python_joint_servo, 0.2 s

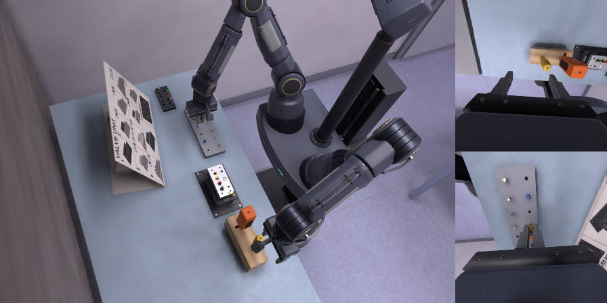R joints 19 26 13 121 -44 39 -61, 377 -259 99, 0 0 -100, 100 -1 0, 8. L joints -37 13 -53 99 -9 68 -12, 407 329 283, 0 0 -100, 0 -100 0, 76. Torso joints 596. Base. Camera 773 490 1349, -30 -40 -86, -90 42 12
right.servo_j([0.329, 0.460, 0.224, 2.111, -0.762, 0.677, -1.061])
right.gripper.move(0.008)
left.servo_j([-0.642, 0.232, -0.925, 1.721, -0.160, 1.194, -0.212])
left.gripper.move(0.076)
torso.move(0.596)
base.move(0.000, 0.000, 0.000)

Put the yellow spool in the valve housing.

right.servo_j([0.218, 0.469, 0.259, 2.087, -0.727, 0.744, -0.963])
right.gripper.move(0.000)
left.servo_j([-0.641, 0.233, -0.924, 1.720, -0.159, 1.194, -0.213])
